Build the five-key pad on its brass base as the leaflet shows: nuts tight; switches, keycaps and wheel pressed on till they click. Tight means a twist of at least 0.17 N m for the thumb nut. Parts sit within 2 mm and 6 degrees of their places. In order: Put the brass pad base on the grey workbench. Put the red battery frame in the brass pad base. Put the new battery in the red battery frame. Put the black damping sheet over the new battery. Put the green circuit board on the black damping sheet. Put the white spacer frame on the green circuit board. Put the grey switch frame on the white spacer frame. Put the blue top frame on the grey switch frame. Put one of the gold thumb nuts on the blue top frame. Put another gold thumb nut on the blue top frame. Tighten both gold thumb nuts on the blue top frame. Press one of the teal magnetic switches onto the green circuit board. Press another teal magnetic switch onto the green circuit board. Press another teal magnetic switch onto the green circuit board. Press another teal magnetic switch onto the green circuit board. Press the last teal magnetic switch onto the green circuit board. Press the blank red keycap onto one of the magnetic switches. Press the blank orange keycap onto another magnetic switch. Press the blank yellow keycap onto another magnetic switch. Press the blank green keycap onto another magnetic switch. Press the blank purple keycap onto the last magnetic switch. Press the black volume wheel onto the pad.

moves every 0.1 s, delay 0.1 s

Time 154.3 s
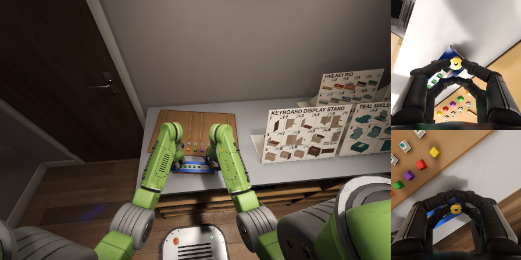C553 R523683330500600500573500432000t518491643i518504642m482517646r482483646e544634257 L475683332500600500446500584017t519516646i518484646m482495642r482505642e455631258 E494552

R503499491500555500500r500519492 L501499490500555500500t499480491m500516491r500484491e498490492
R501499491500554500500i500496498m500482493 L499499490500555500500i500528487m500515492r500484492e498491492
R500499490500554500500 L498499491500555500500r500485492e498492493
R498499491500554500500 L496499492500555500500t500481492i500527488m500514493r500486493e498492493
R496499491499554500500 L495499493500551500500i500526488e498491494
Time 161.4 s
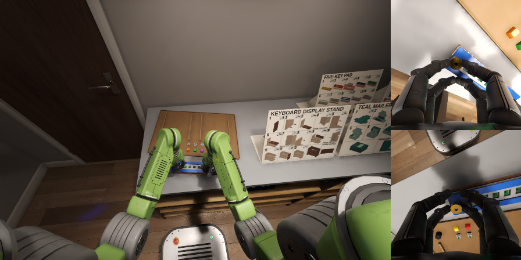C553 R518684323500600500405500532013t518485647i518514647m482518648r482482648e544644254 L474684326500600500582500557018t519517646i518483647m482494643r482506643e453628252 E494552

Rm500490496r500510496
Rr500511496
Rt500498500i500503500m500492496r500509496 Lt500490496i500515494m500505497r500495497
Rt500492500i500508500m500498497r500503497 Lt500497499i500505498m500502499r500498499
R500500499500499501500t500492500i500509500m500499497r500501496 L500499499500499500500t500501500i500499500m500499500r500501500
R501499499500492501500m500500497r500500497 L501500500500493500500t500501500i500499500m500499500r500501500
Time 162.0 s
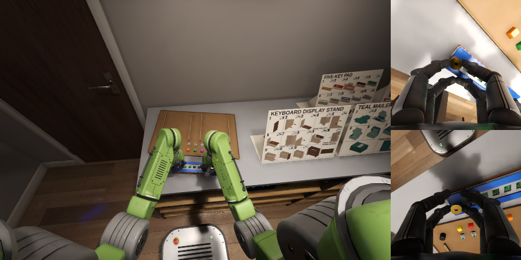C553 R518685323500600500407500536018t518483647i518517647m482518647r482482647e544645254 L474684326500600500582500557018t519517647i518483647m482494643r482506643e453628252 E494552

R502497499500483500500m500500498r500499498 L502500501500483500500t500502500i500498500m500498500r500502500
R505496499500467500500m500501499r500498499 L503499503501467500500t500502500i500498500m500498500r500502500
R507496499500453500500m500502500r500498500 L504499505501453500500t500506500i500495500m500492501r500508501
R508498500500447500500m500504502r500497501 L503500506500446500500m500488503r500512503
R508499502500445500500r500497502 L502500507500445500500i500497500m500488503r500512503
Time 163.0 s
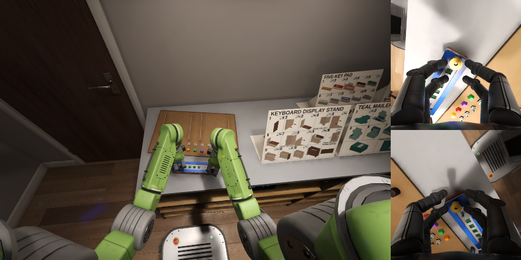C553 R524684325500600499457499410031t518477647i518524647m482523646r482476646e544638253 L475684332500600500449500586031t519524647i518476647m482478646r482522646e455634258 E494552

R500499507501446500500 L493500504500445500500
R498499507500446500500 L492500502501445500500
R497499506500446500500 L492499500500445500500
R495499505501446500500 L492499499500446500500
R494499504501445500500 L492500497500449500500
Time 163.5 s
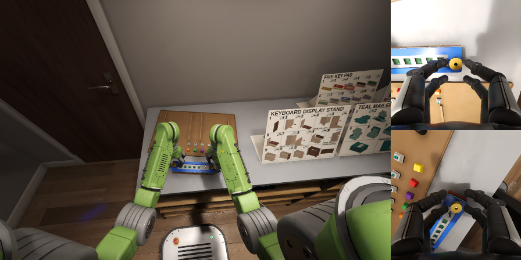C553 R524683330500600499555499417031t518477647i518524647m482524647r482476646e544633257 L472684334500600500400500499031t519524647i518476647m482477647r482523647e454638260 E494552

R493499503500445500500 L495500497500468500500
R492499502500446500500
R492500500500446501500
R492500499500446501500 L500499499500500500500
R492501497501446500500
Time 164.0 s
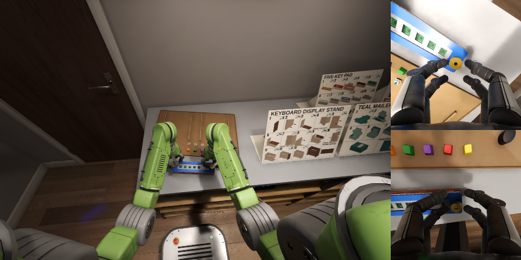C553 R520684331500600500600500505031t518477647i518524647m482524647r482476646e543629258 L469684333500600500412500452031t519524647i518476647m482477647r482523647e454640260 E494552

R493503495501450500500
R496502496500469500500
hold
R500500499500498500500
hold
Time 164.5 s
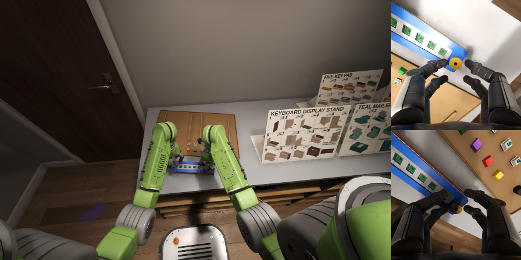C553 R517684330500600500574500567031t518477647i518524647m482524647r482476646e542627258 L469684333500600500412500452031t519524647i518476647m482477647r482523647e454640260 E494552

hold
Rt500503500i500497500m500497500r500502500 Lt500497500i500504500m500503500r500496500
R500499499500501500500t500506500i500495500m500495500r500504500 L501500499t500494500i500506500m500505500r500494500
Ri500495500r500504500 Lm500505500
R500499500500501500500t500506500i500495500m500495500r500504500 L500499499500501500500t500494500i500506500m500505500r500494500
R501500500500507501500i500495500m500495500r500504500 L500499500500507500500t500495498i500507498m500506498r500493498
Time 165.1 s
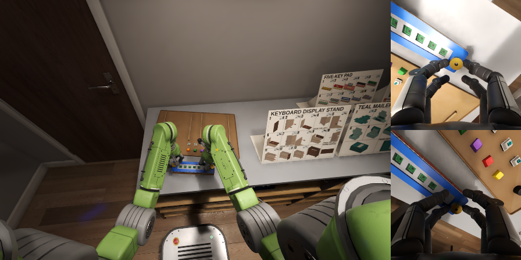C553 R517684330500600500574500567022t518482647i518520647m482520647r482479646e542627258 L470684333500600500412500452022t519519647i518481647m482481647r482519647e454640260 E494552

R502500500500516501500r500504500e500500501 L502500500500516500500t500485494i500521491m500520492r500480491
R504499501500532500500i500499500m500499500r500502500 L505500500500532500500t500477489i500534482m500530484r500470483
R506499502500546500500t500504498i500495498m500494497r500505498 L507499500500547500500i500532483m500525487r500475486
R508500501500553500500t500500499i500499500m500495499r500504500 L508499499500553500500i500532484m500518491r500482491
R508500499500555500500t500499500m500494499r500505500 L508499498501555500500t500480491i500529486m500515492r500485493
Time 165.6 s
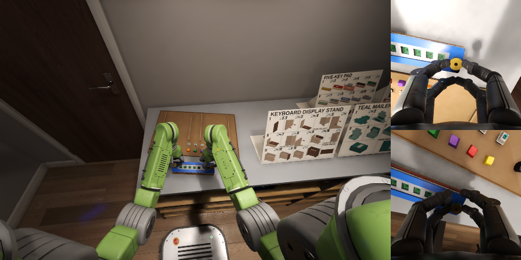C553 R519685331500600500596500527013t518486647i518515646m482519647r482482647e543629258 L471685334500600499400500497017t519516646i518483646m482494642r482505641e454639260 E494552

R508499497500555499500 L508499495501555500500t500482492i500527487m500514493r500487494
R508499496500554499500m500493499r500506499 L507499494500555500500t500483493i500525489m500512494r500488494
R506500494500554500500m500493498 L505499493500555500500t500484493i500524490m500511495r500490495
R505500493500555500500m500492498r500507498 L504499492500555500500t500485494i500523491m500510496r500491496
R504500492500555500500m500491497r500508498 L502499491500555500500i500522491m500509496
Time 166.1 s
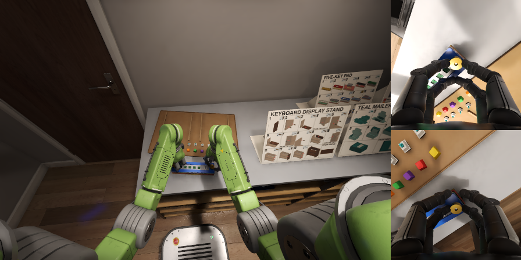C553 R523685330500600500573500432013t518485646i518515647m482518648r482482648e544633256 L475685332500600500446500584018t519516646i518483647m482494642r482505642e455636258 E494552

R503500491500555500500 L501499490500555500500t500486494r500492496
R501500491499555500500m500490497r500509498 L499499491500556500500t500486495i500520492m500508497r500493497
R499500491499554499500m500490497r500510497 L497499491500556500500t499487495i500519492m500507497r500494497
R497500491500554499500m500490497 L495499492500555500500m500506497
R496500492500554500500m500489496r500511496 L495500493500551500500t500488495i500518493m500505497r500495498
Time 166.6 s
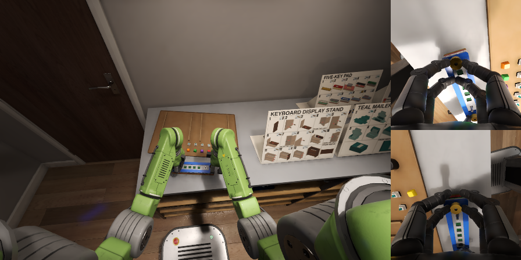C553 R524685326500600500479500402014t518485646i518515647m482517648r482482648e545638253 L476685327500600500546500589018t519517647i518483647m482493643r482505643e454633254 E494552

R495500493500555500500 L497499496500532500500t500489496i500517494m500504498r500496499
R493500494499555500500m500488496r500512496 L499499498i500516494
R492500495499555500500 Le500493500
R492500497500554500500m500487495r500513495 L500500499500500500500r500497498
R492500498500554501500 Lt500490496i500515494m500503498
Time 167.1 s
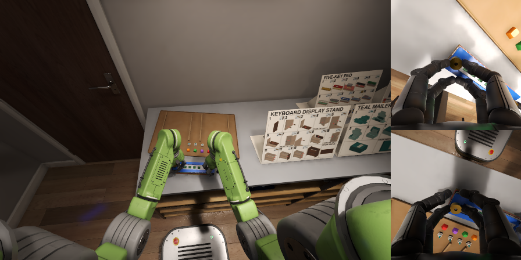C553 R521685323501600500405500468014t518485646i518515647m482517647r482482648e544643253 L474685326500600500582500557018t518517647i518483647m482493643r482506643e453630252 E494552

R492500500500551501500r500514495 Lm500502499r500498499
R495500500500532500500m500486495r500514495
R498500499500511500500r500515494 Lt500489496i500517494m500505499r500496499
Rm500485494 L500499499t500488496i500518493m500506498r500495498
Rr500516494
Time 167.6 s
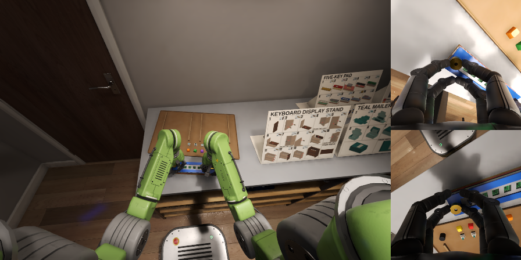C553 R518686323500600500407500536014t518485646i518515647m482517647r482482647e544646254 L474685326500600500582500557018t518517647i518483647m482493643r482506643e453630251 E494552

Rt500497500i500503500m500488494r500513494 Lt500491497i500513495m500504498r500496498
Rt500491500i500509500m500494495r500506495 Lt500497499i500505499m500501500r500499500
R500499499m500496495r500505495 Lt500501500i500499500m500499500r500501500
Rm500496496r500504496 Lt500501500i500499500m500498500
Rm500497497r500503497 Lt500502500i500498500m500498500r500502500
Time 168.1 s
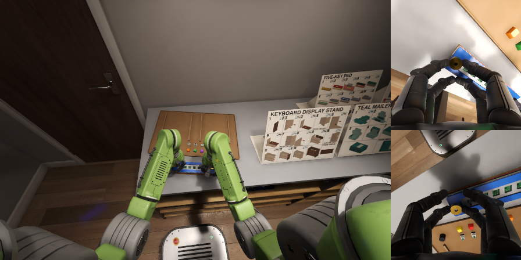C553 R518686323500600500407500536029t518477647i518522647m482518645r482482645e544646254 L474685326500600500582500557021t519518647i518481647m482492644r482507644e453630251 E494552

Rm500498499r500503498 Lt500502500i500498500m500497500r500503500
Rm500499499r500502499 Lt500506500i500495500m500492501r500509501
Rm500499500r500501500 Lm500489502r500512502
Rm500501501r500500501 Lt500503499i500497499m500489502r500512502
Rm500501501r500499501 Lm500492502r500509502
R500499499500499500500m500502501r500499501 L500500499500499500500m500495501
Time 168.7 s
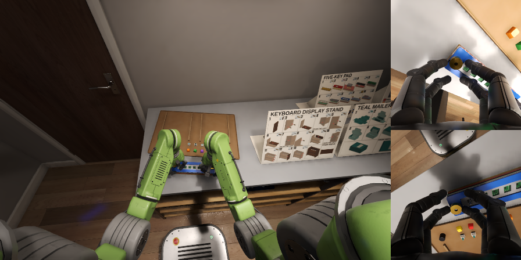C553 R518686323500600500407500536031t518476646i518524647m482519644r482481644e544646254 L474685326500600500582500557032t519524647i518476647m482482645r482518645e453630252 E494552

R501499499500492500500m500503502r500498501 L501500500500492500500r500503501
R503499498500483500500m500504501r500497501 L502499501500483500500
R505498498500467500500m500503501r500497501 L503499503500467500500
R507497499500453500500 L504499505500453500500
R508497500500447500500 L504499507500447500500
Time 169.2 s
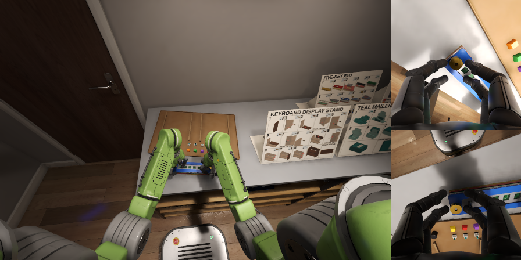C553 R519685323500600500400500509031t518476646i518524647m482522646r482478646e544645253 L475685327500600500564500577032t519524646i518476646m482477646r482523646e454631253 E494552

R508498502500446500500 L502500507500445500500
R507499504500446500500 L500500507500445500500
R506500505501446500500 L499499508500445500500
R505500506501446500500 L497499507500445500500
R503499506501446500500 L495500506500446500500
